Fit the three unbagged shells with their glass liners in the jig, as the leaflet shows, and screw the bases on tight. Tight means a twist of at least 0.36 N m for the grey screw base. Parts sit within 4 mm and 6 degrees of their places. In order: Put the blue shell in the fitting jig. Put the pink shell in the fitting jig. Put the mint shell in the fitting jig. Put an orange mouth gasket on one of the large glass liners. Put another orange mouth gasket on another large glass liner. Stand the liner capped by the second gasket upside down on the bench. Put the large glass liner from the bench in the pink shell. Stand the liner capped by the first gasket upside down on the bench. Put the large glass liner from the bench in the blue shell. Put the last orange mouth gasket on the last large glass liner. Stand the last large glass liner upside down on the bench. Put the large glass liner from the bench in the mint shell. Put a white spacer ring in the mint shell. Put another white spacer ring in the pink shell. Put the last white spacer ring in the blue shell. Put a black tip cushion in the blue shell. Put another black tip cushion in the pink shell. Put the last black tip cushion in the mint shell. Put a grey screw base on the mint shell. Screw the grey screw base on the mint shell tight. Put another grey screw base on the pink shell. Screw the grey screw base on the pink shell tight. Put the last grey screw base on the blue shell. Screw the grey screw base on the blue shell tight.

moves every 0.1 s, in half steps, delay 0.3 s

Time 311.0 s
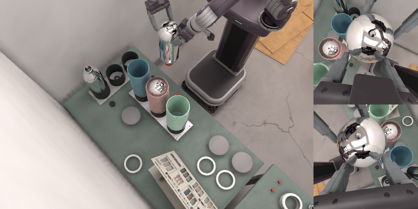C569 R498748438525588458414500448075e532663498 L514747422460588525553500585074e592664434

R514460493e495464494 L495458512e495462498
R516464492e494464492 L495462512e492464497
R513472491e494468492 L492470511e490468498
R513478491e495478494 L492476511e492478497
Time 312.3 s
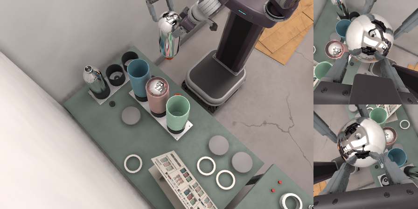C569 R498732438525588459415499448075e532647498 L513732422460588525553500585074e592648434

B505497500
B507497500
B508497500
B509496500
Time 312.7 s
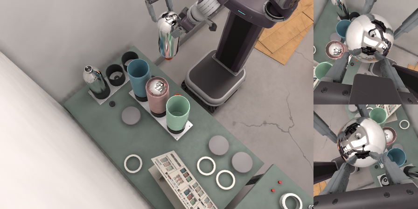C569 R497732438525588459415499448075e531647497 L512732421460588525553500585074e591648434

L494496510 B510495500
B511495500
B512495500
B512494500
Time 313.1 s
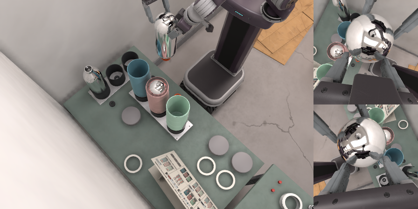C569 R493732436525588459415499448075e527647496 L509732420460588525553500585074e587648432

B513493500
B514493500
B515494500
B515494500
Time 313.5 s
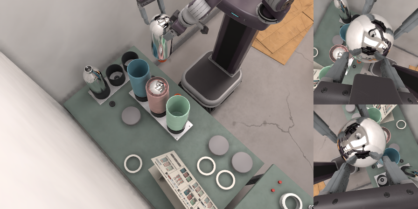C569 R488732435525588459414499448075e522647494 L504732418460588525553500585074e582648431

B515493500
B515493500
B515493499
B515493499
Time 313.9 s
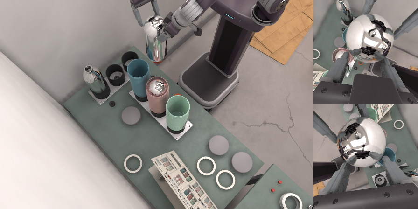C569 R481732432525588458414499448075e516647492 L497732416460588525553500585074e576648428

B516493500
B516493500
B515493500
B514493500
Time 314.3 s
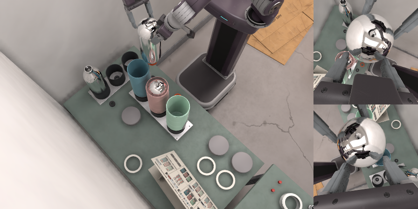C569 R475732430525588458414499448075e509647490 L490732414460588525553500585074e569648426

B513493500
B513494500
B513495500
B512495500
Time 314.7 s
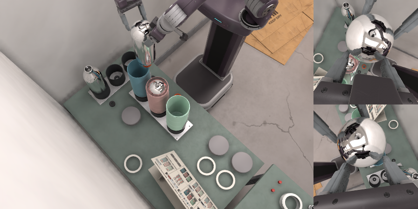C569 R468732428525588459414500448075e502647487 L483732411460588525553500585074e562648424

B510495500
B510495500
B509496500
B508496500
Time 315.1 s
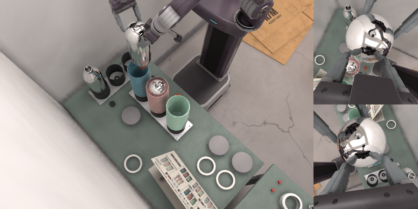C569 R462732426525588458414499448075e496647485 L478732410460588525553500585074e556648422

B506497500
B505497500
B504498500
B503499500
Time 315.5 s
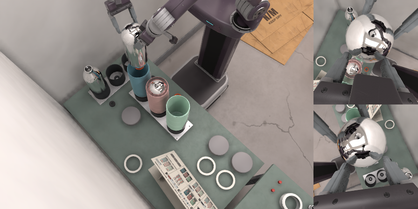C569 R458732425525588458414499448075e492646484 L474732408460588525553500585074e552648420

B502500500
hold
hold
hold
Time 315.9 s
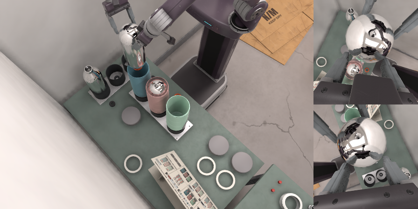C569 R456732424525588458414499448075e490646483 L472732408460588525553500585074e550648420

hold
R514500493 L492498511
R513512491e497516495 L492510511e495516498
R513528491e497534495 L494526510e496534500
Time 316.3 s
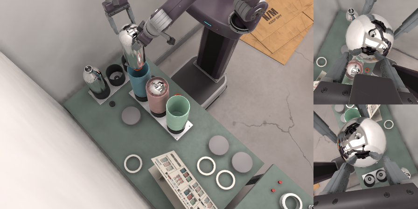C569 R456732424525588458414499448075e490646483 L472732407460588525553500585074e550648420

R516542492e497546495 L495540512e496546500
R514550493e495548494 L495548512e492550497
R514550493e494548492 L493548513e490548498
R514544493e495546494 L493542513e493546499
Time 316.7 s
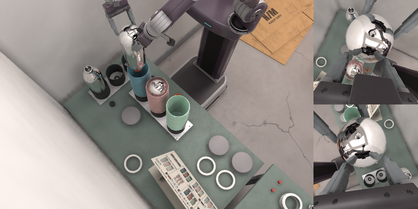C569 R456736424525588458414500448075e490650483 L472735407460588525553500585074e550651419

R514540493e497546495 L493538513e495544498
R516536492e498544496 L495534512e496544500
R516526492e501542497 L494526510e498542501
R513510491
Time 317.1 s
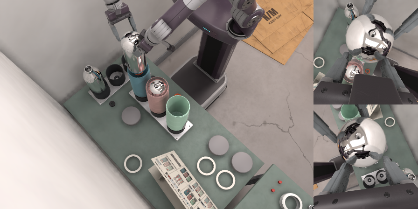C569 R456746424524588458414499448075e490659483 L472746407460588525553500585074e549661419

hold
hold
R514500493
hold
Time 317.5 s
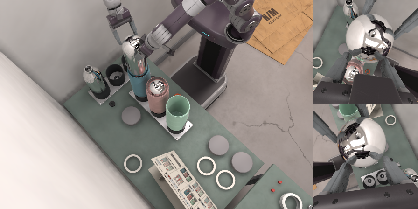C569 R456752424525588459414500448075e490667483 L472752407460588525553500585074e550668419

L493498513
R514506493e498512496 L493504513e496512500
R514518493e498526496 L493516513e496526500
R513534491e497540495 L492530511e496540500
R513546491e495546494 L492542511e493548499
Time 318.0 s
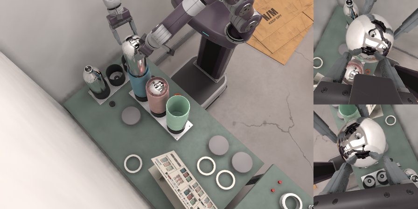C569 R456752424525588458414499448075e490666483 L472752407460588525553500585074e550668419

R513552491e494548492 L494550510e492548497
R516550492e495548494 L495548512e492548497
R514542493e497546495 L495540512e493546499
R514538493e497544495 L493538513e493544499
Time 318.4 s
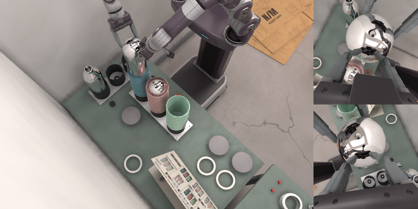C569 R456759424525588458414499448075e490673483 L472759407460588525553500585074e550675419

R514538493e497544495 L493538513e493544499
R514538493e497544495 L492538511e496546500
R513538491e497544495 L492534511e496546500
R513538491e497546495 L494536510e496544500
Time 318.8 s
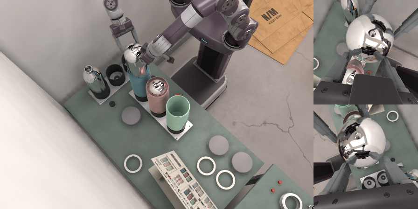C569 R456770424524588458414499448075e489683483 L472770407460588525553500585074e549684419

R513536491e498544496 L494532510e498542501
R514526493e502540499 L493526513e499540503
L493510513
R514500493
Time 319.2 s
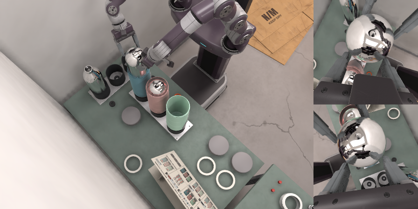C569 R456779424525588458414500448075e490692483 L472778407460588525553500585074e550693419

hold
hold
hold
R513502491 L492500511
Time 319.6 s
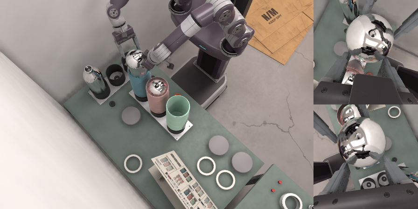C569 R456782424524588458414499448075e490696483 L472782408460588525553500585074e550698420

R514512493e497518495 L494510510e496518500
R514528493e498534496 L495524512e496534500
R514542493e495546496 L492540511e496546500
R513550491e494548492 L492550511e490550498
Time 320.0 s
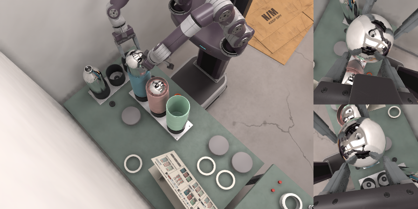C569 R456783424524588458414499448075e490696483 L472783407460588525553500585074e550698419

R513548491e494548492 L492546511e492548497
R514544493e495546494 L494542510e493546499
R514540493e497544495 L495538512e496544500
R514538493e497544495 L493536513e496544500
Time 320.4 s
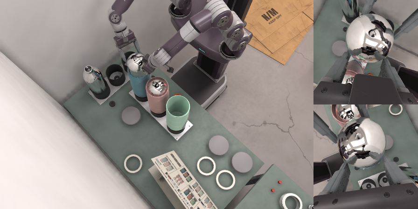C569 R456791424524588458414499448075e490704483 L472791407460588525553500585074e550706419

R513532491e498544496 L492532511e496542502
R513522491e502538499 L492520511e498536501
hold
hold
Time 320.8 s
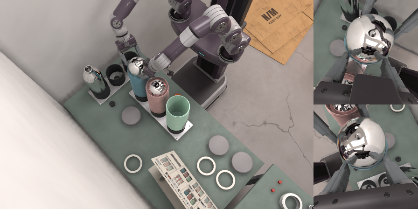C569 R456802424524588458414500448075e490713483 L472801408460588525553500585074e550715419

hold
hold
hold
R512500494 L494498510
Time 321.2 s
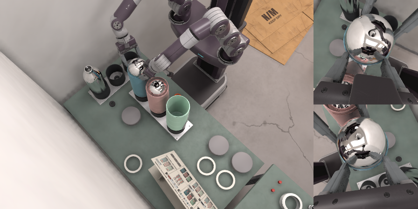C569 R456803424524588458414499448075e490718483 L472803407460588525553500585074e550719420

L496498509
R511498495
R509498495 L497496508
hold
R508498498 L498496505
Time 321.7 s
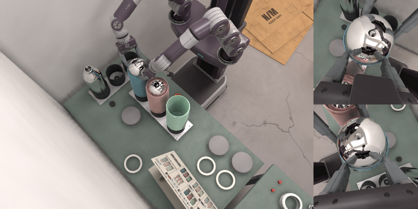C569 R456804424525587458414500448075e490718483 L472803407460588525553500585074e550719419

hold
L498498505
R506498499 L499498503
hold
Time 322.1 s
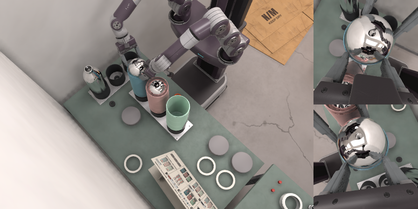C569 R456804424525587458415500448074e490718483 L472803407460588526553500585073e550719419

R503496501 L501496502
R501494502 L504494498
R500490504 L505490497
R498486505 L507486496
